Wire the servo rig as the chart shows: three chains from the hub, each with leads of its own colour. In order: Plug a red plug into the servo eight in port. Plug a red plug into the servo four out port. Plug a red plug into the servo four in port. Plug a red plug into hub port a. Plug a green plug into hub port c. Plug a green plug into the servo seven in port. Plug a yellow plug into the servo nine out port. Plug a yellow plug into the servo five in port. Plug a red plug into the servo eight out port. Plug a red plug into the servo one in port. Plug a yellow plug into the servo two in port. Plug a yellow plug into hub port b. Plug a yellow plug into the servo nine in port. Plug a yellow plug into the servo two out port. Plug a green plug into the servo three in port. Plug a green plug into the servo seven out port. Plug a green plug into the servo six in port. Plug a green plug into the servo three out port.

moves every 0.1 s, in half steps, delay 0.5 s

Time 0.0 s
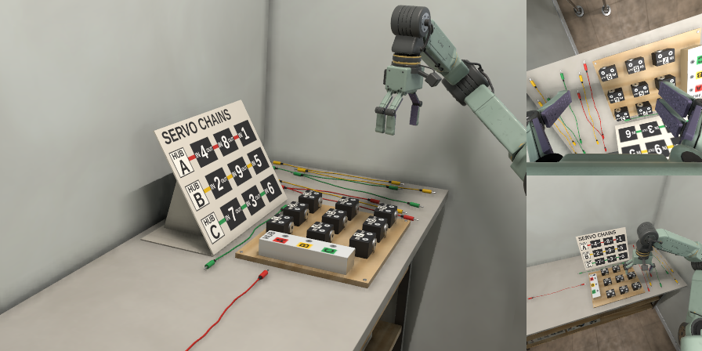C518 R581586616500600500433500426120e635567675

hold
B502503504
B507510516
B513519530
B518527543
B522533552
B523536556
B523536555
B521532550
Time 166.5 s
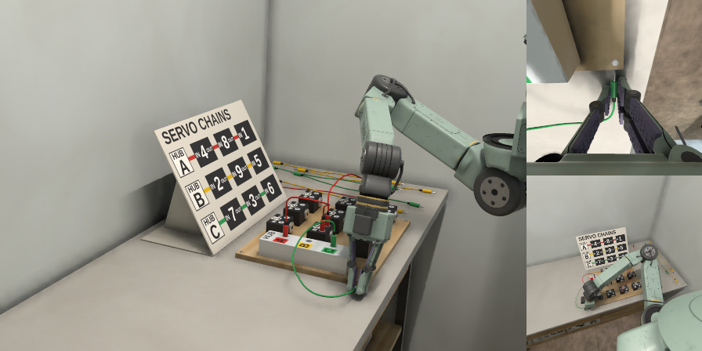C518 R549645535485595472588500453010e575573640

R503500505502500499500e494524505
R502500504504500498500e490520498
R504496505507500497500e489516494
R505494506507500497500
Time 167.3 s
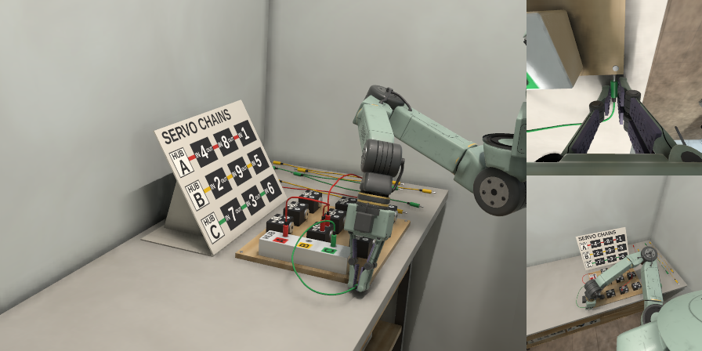C518 R550644537486595473588500453010e574580643

R507490515516500492500e485502481
R507492515516500492500e484502479
R505494511515500493500
R506494508513500494500
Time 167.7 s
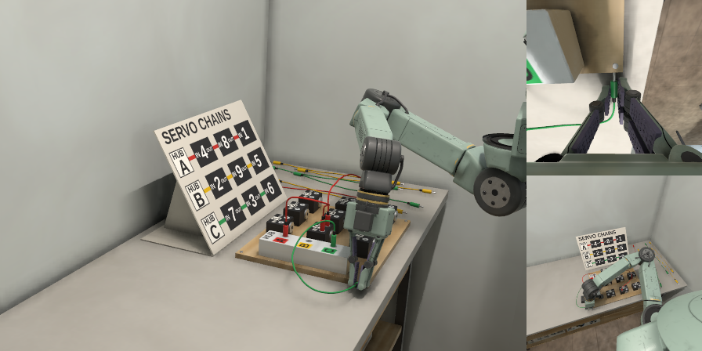C518 R550643537488597477589500453010e571581640

R506494508513500494500e489494481
R507494510515500493500e485504481
R505496511513500494500e484510483
R504498509510500493500
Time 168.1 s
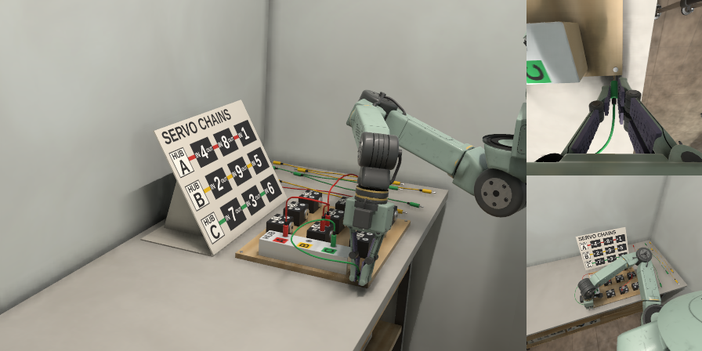C518 R551641539493599486588500453011e569581637

R504498505506500495500e491506491
R503500503504500498500
hold
hold
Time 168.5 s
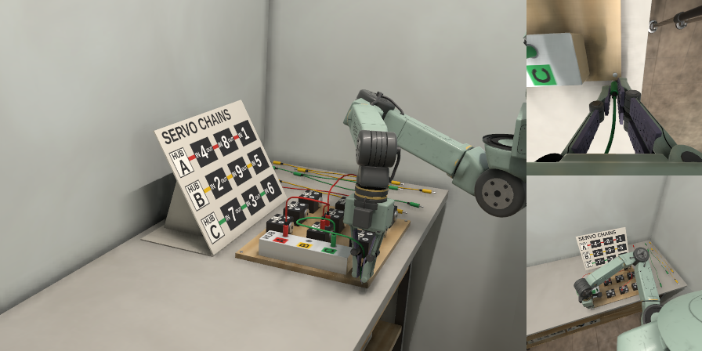C518 R552640541497600495588500453010e566581633

R499496498
R498492496500500500495
R498482496500500500500
R497474497
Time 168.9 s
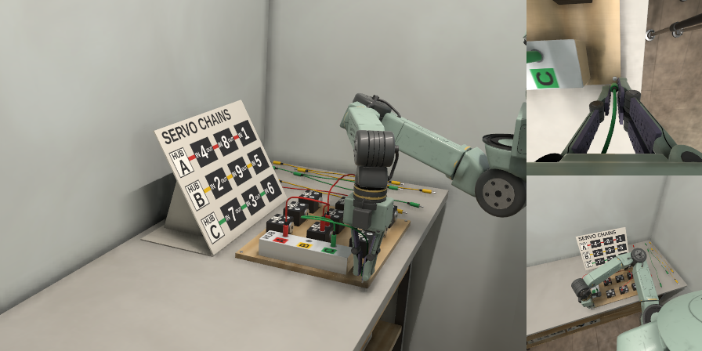C518 R553639542500600500588500453010e564582632

R497468499
R498464501500502500500
R499456503500506500500
R503452505502510499500
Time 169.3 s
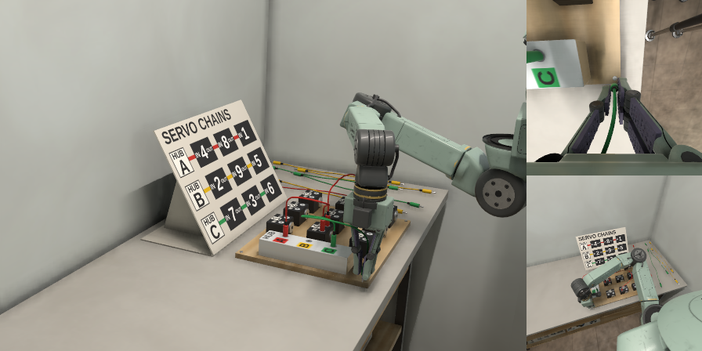C518 R553639541500600500588500453010e564582631

R502458510504514498500
R504470518506514495500
R510480535511514491500
R514484549517514488500
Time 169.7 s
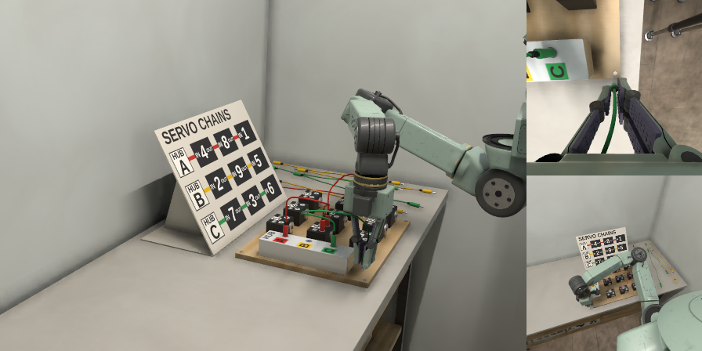C518 R552632541500600500588500453010e565579630

R514488560518514487500
R513492567518516487500e526484523
R511494567517514490500
R509496562514510492500
